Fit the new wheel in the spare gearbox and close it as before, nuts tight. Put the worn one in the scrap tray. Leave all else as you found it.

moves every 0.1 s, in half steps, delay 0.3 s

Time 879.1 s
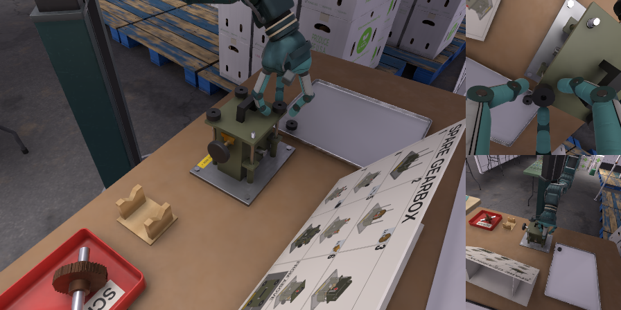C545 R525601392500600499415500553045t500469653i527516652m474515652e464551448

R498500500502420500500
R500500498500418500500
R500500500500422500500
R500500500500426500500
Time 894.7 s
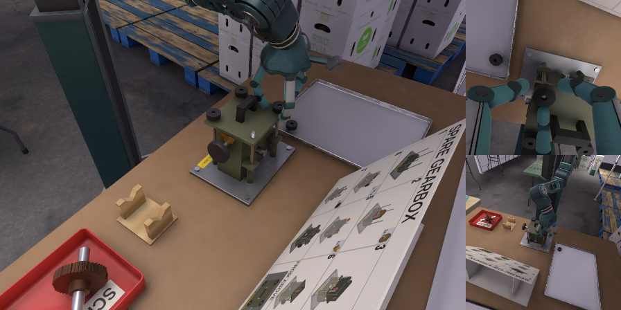C545 R525602392500600500422500438044t500469653i527515653m474515652e471544433

Rt500523487i470483480m529483481
Rt500532478i459476464m539478466
R498498502500502500500t500534476i456475458m542476460
R498498502500516500500t500534476i456474457m542476459
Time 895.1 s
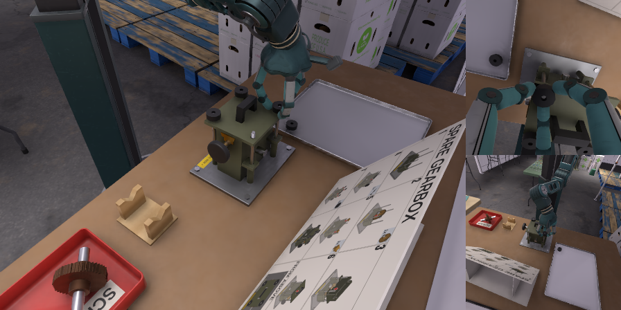C545 R525602391500600500422500438026t500480651i520511652m482510651e471544433

R496496502502530500500i456475456m543475458
R496496502502536500500m543475459
R494496502502536502500t500531478m544475458
R492496503502524502500
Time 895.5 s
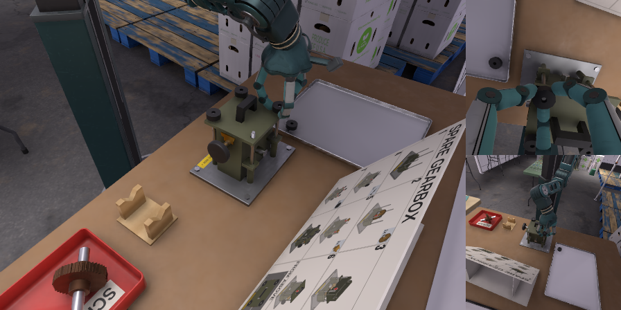C545 R526602391501600499416500445024t500483649i519511652m481511651e470545435

R490496503502512500500t500528480i455475455
hold
hold
Rt500515492i473485482m528484484
